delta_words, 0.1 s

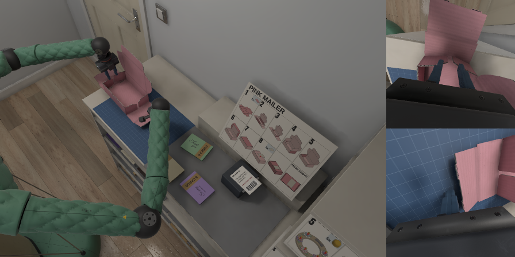R -188 1238 867, -21 95 25, -61 -33 72, 0. L -443 1185 1152, 4 100 3, 76 -5 65, 35. Base. Camera 1253, 0 83 56, 100 0 0

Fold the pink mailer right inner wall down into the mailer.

R left 6 up 4 away 7 tipaway 6 tipleft 6 open 1 L down 11 near 1 tipaway 0 open 1
